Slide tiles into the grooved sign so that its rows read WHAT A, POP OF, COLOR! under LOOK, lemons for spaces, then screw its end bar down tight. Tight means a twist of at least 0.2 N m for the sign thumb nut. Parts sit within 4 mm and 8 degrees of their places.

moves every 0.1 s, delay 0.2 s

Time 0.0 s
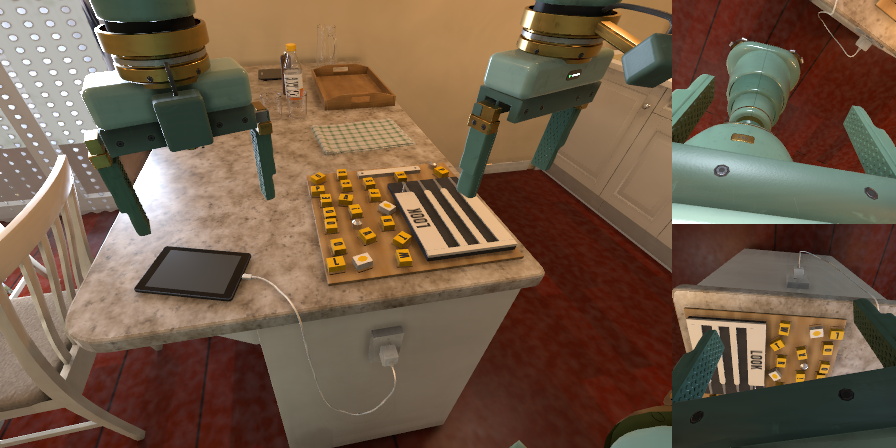C540 R548549332500600500411501454110e599481282 L468548317501600500589499546110e418500265 E472540

hold
L498499498
L495497494
R500499499 L487492485500500501500
L477485474
L468479464
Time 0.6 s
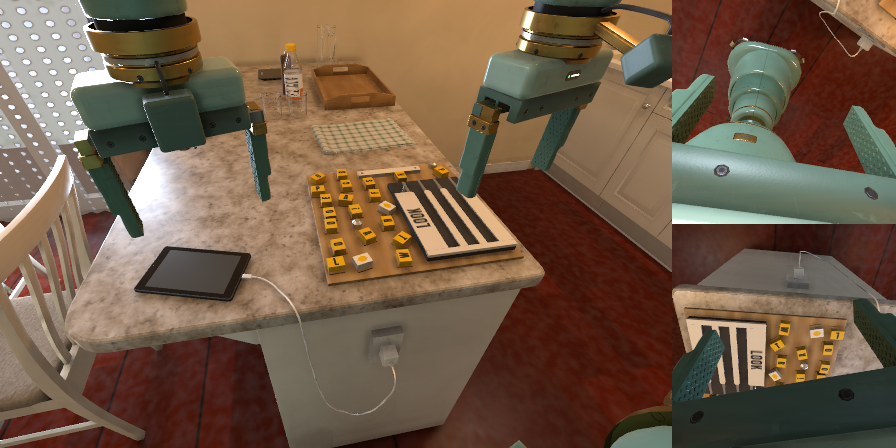C540 R548549332500600500411500454110e599481282 L467548315500600500589500546110e416499264 E472540

L463476457
L461476455
L461476455
L461474455
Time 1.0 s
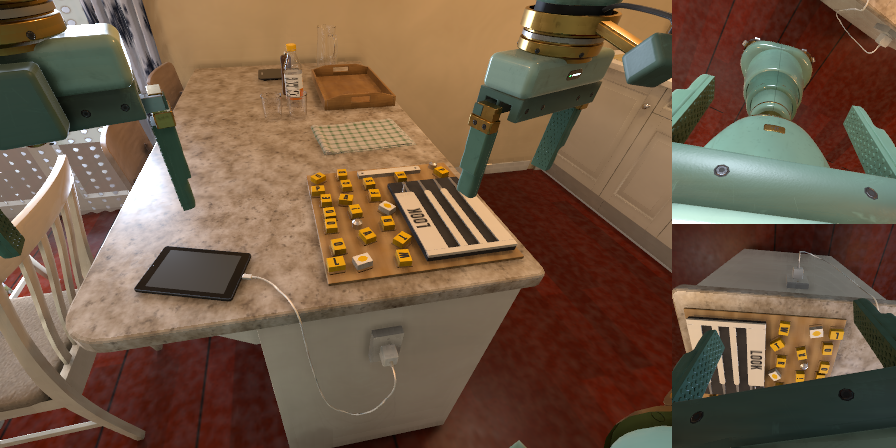C540 R548549332500600500411500454110e600481282 L453539299500600501589500546110e403494251 E472540

L461475456
L463477458498500500500
L467479462
L476484471499500500500
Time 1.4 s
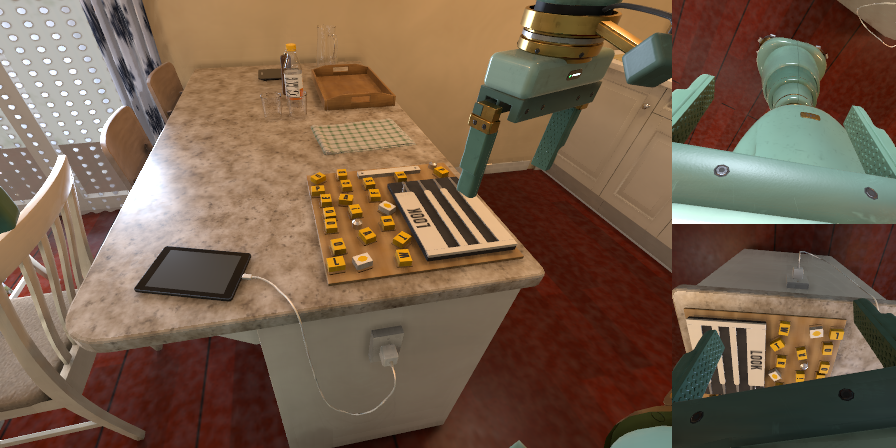C540 R548549332500600500411500454110e599481282 L435528280500600501589499546110e389491230 E472540

L486490483
L494496493
hold
hold
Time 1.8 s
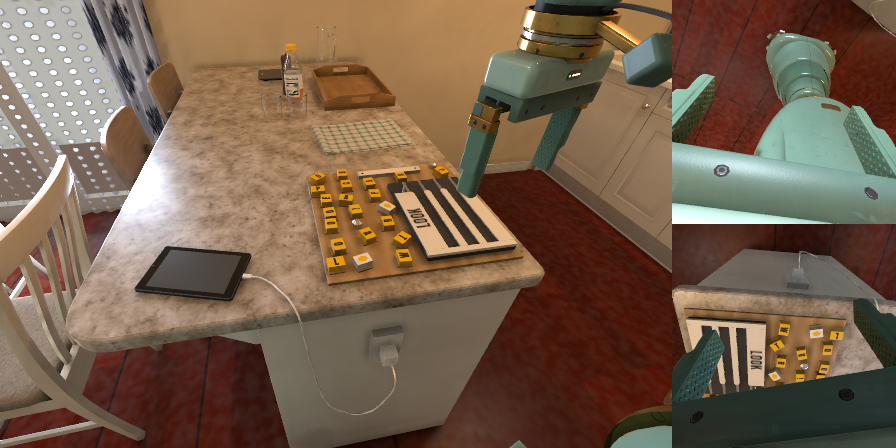C540 R548549332500600500411500454110e599481282 L426522270500600501589499546110e384491215 E472540

L500499499
hold
R500502500 L500502500
R500508500e498505500 L499508501e498510504
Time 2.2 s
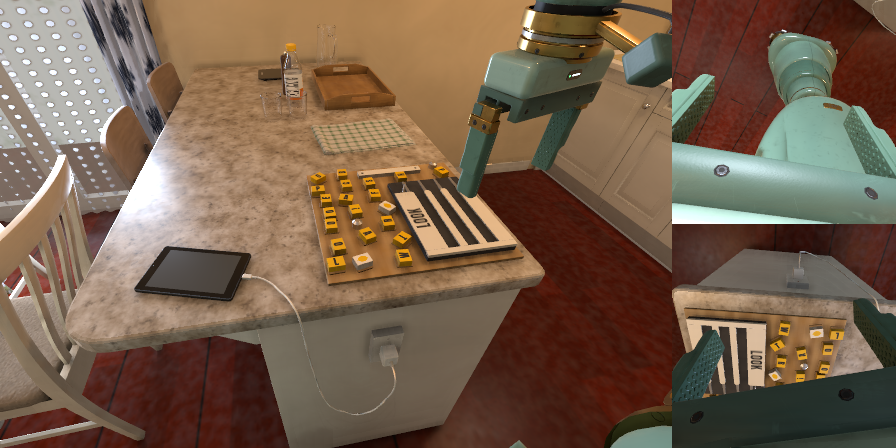C540 R548549332500600500411501454110e599481282 L426522269500600500589500546110e385491215 E472540

R499515501e496512499 L499515501e496519506
R499520501e497518500 L499520501e495524506
R500525500e500521503 L500525501e494526506
R500524500e501522503 L501524500e495524505
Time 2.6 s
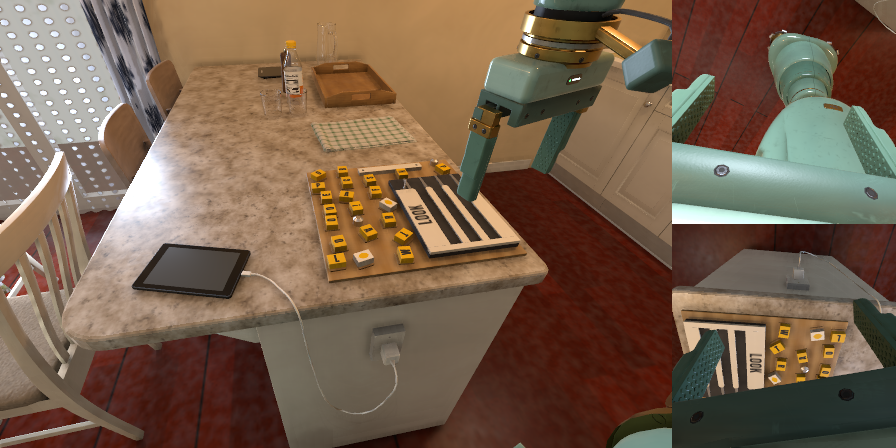C540 R548549331500600500411501454110e599480281 L426523269500600500589500546110e384491215 E472540

R500520500500500500500e501522502 L500520500499500500500e496522504
R500518499e501522502 L500518500e497521505
R500519500e502523502 L500519500e496522505
R501520500e502523502 L500519499e496523504
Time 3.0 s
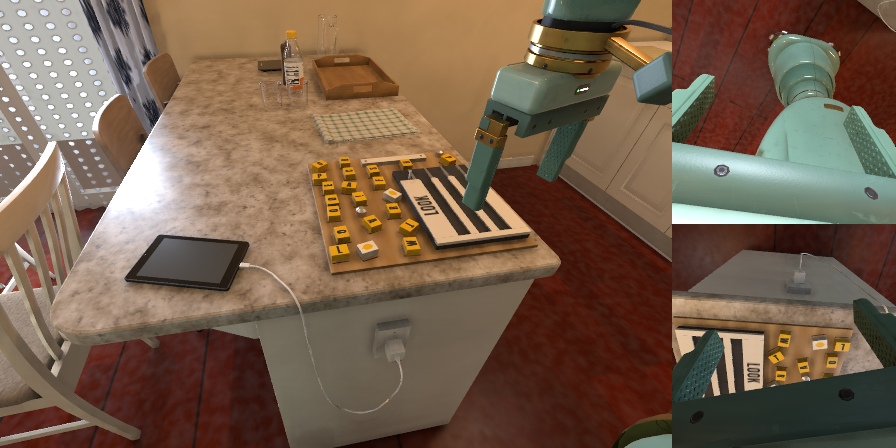C540 R549551328500600500411501454110e601482279 L427524266500600499589500546110e383494215 E472540

R501519500e502523502 L500518500e496522504
R500519499e503525503 L500519500e496522504
R500519499e504526504 L500520499e496522504
R501519499e504526503 L501519499e495522505
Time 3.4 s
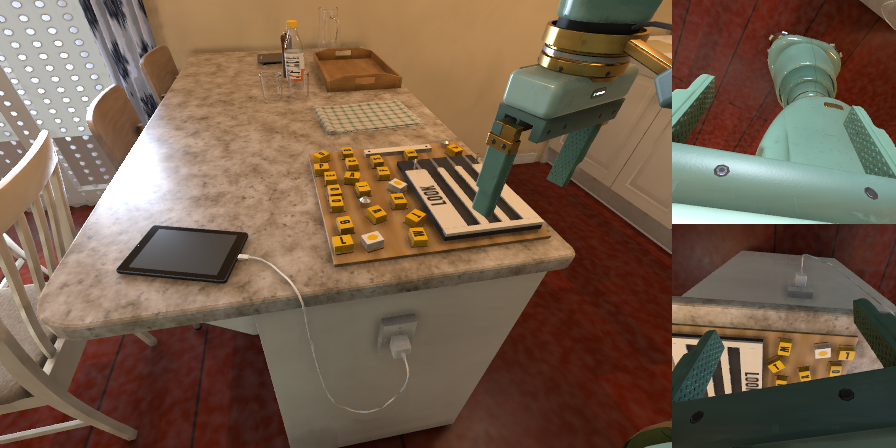C540 R551550326500600500411500454110e604483277 L429524264500600500589500546110e383495214 E472540

R501516499e505526503 L501516499e496521505
R501512499e504526502 L501512498501500500500e498518504
R500506499e503518501 L501506498e499512502
hold
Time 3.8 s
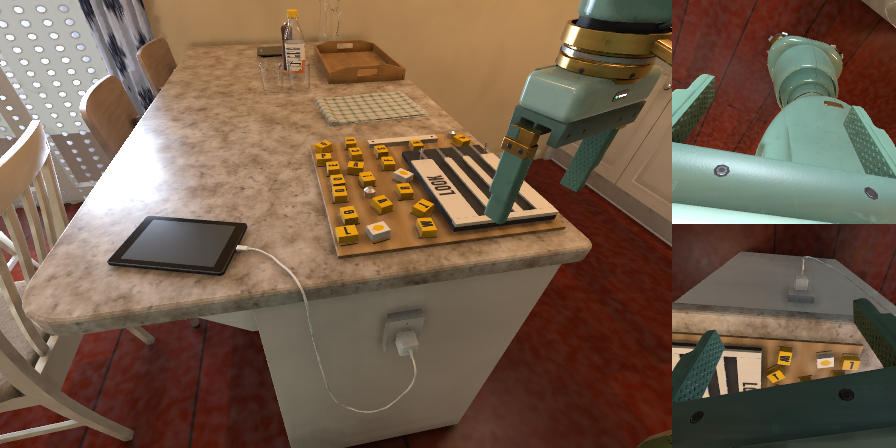C540 R553549322500600500411501454110e608486275 L431522260500600500589500546110e383495213 E472540

hold
R501500499
hold
L500500500
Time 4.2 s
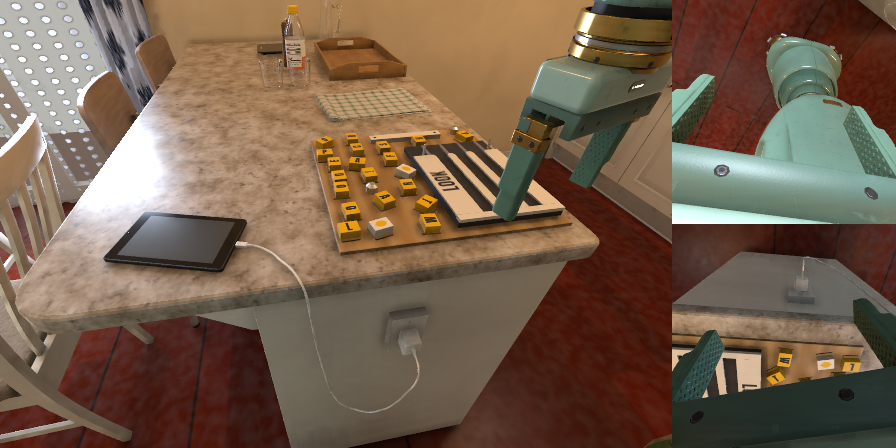C540 R553548321500600500411500454110e608486275 L431521259500600500589500546110e383495213 E472540

B500498502
B499492507
B497485513
B496479519
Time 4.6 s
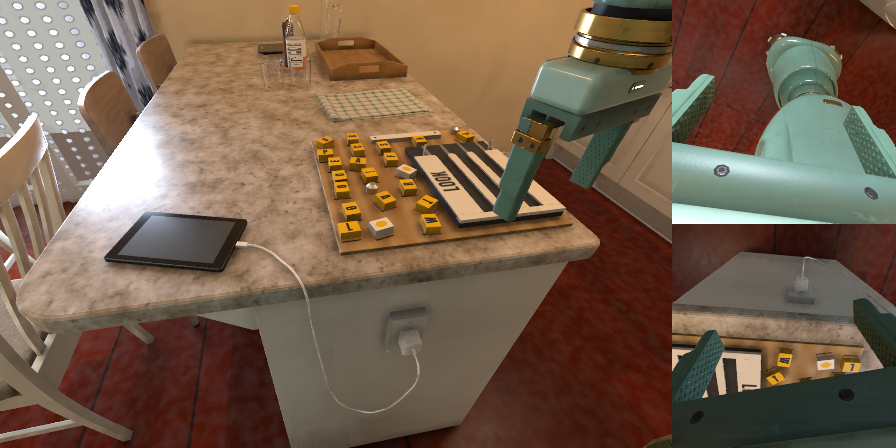C540 R554548321501600500411501454110e609486274 L431521259500600500589500546110e383495213 E472540

B496472524
B496466530
B495462534
B494457538
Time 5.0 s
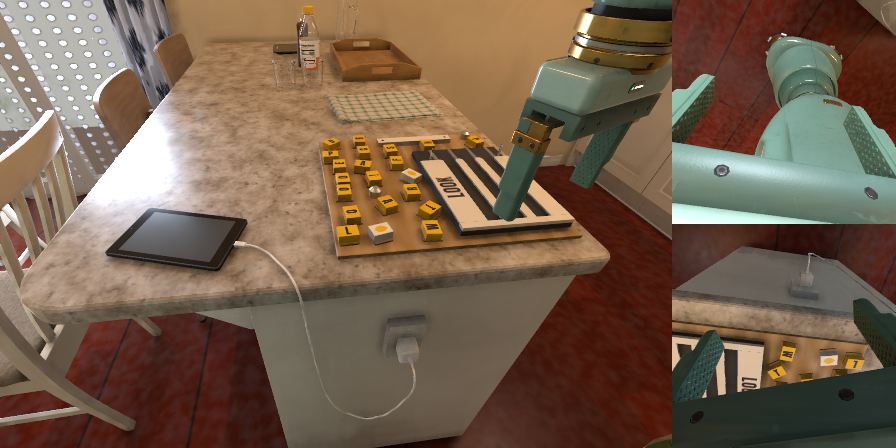C540 R553548321501600500411501454110e609486275 L431521259500600500589500546110e383495213 E472540

B494454541
B494451543
B494450543
B493451543
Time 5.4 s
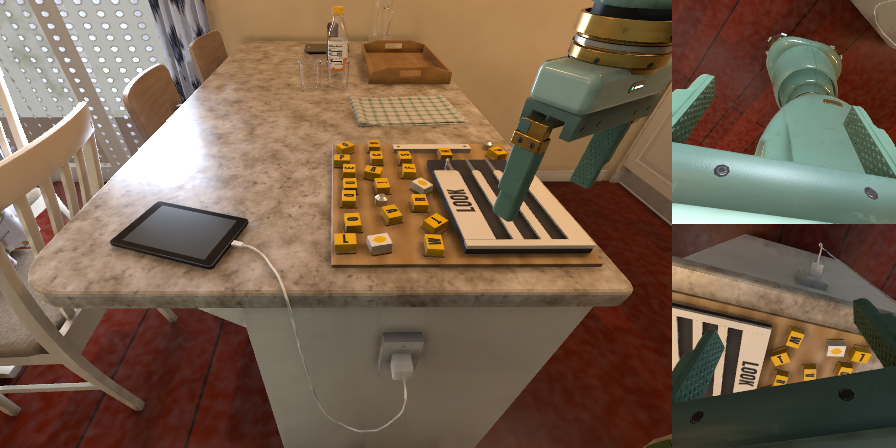C540 R553548321500600500411501454110e607486272 L431521259500600500589500546110e381495214 E472540

B493451543
B494453541
B494456539
B495460535
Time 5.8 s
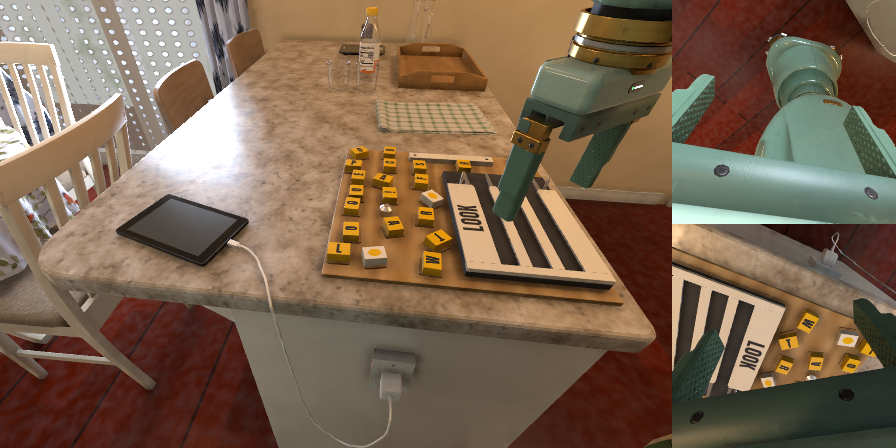C540 R553548321500600500411500454110e608486275 L431521259500600500589500546110e383495213 E472540

B495464531
B496471526
B497477520
B497483515
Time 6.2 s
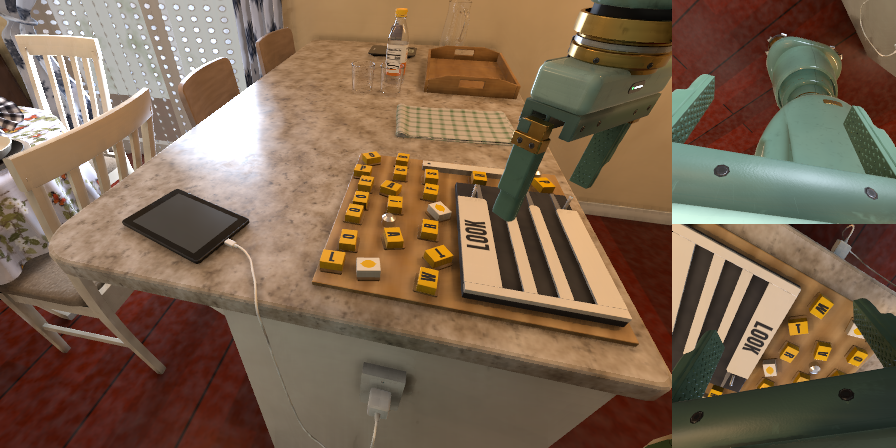C540 R553548321500600500411500454110e608486274 L431521259500600500589500546110e383495212 E472540

B498491509
hold
hold
hold
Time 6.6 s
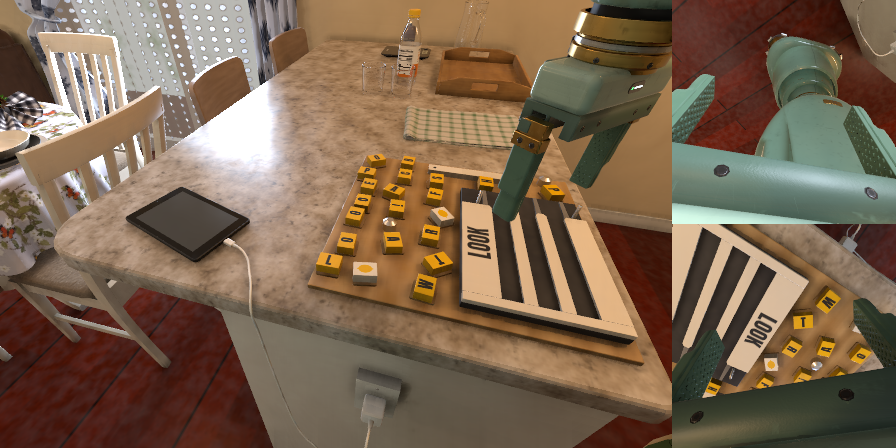C540 R553548321500600500411500454110e608486274 L431521259500600500589500546110e383495212 E472540

hold
hold
hold
hold
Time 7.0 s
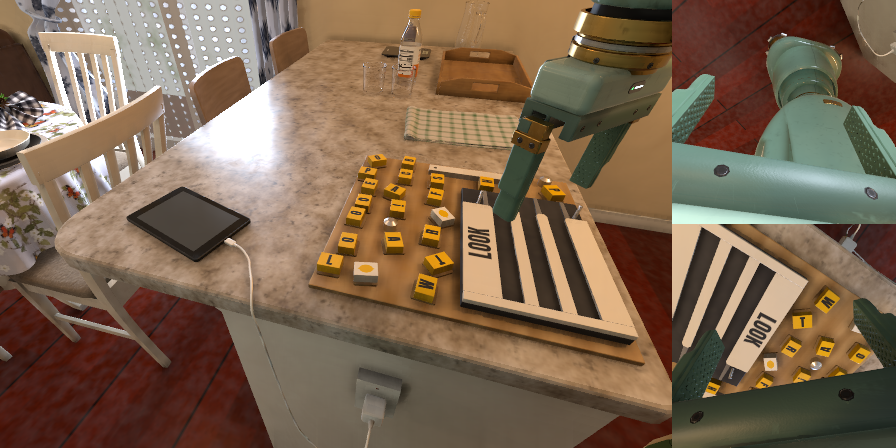C540 R553548321500600500411500454110e608486274 L431521259500600500589500546110e383495212 E472540

E495499
E475494
E450488
E434484
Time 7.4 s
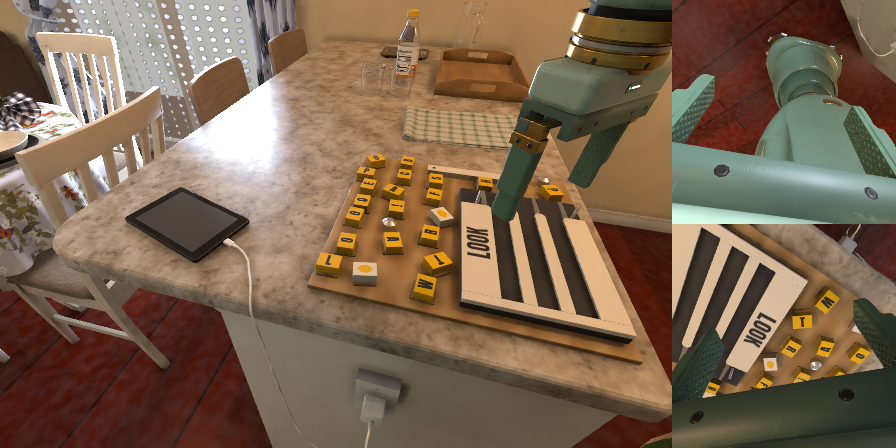C540 R551548323500600500413500451110e607487278 L430522257500600500587500549110e384495209 E471540

E439485
hold
hold
hold
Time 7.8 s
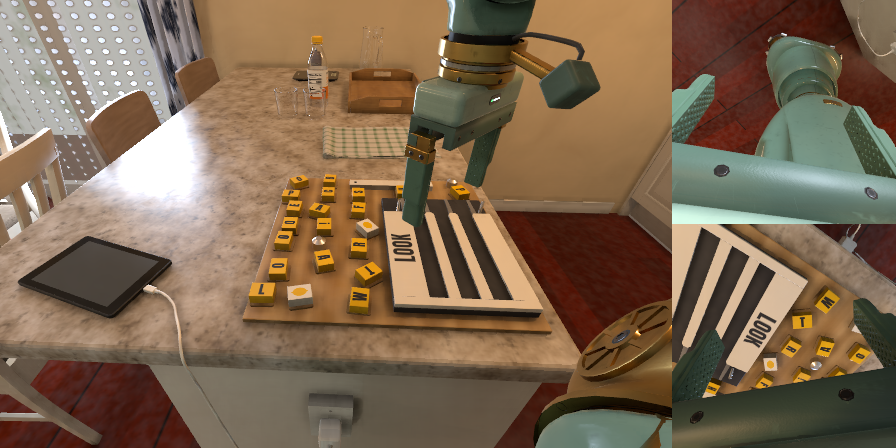C537 R528549332500600500426500432110e593488301 L426523240500600500574500568110e392496182 E457537

hold
hold
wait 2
R498502500500502500500
R495506500500506500500e498503508
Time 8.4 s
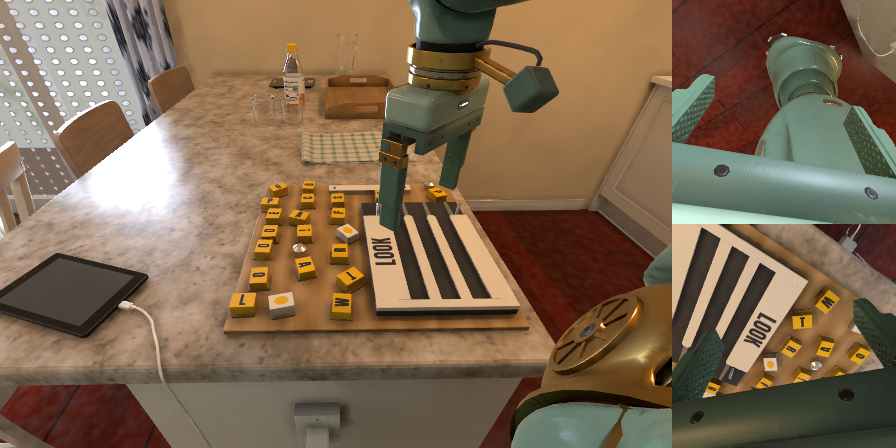C536 R524549333500600500429500430110e590488304 L426523237500600500571500570110e394496178 E455536

R490515500500514500500e494504514
R484526500499521500460e486499515
R481538500499524500460e481502523
R479548500500527500460e477505529
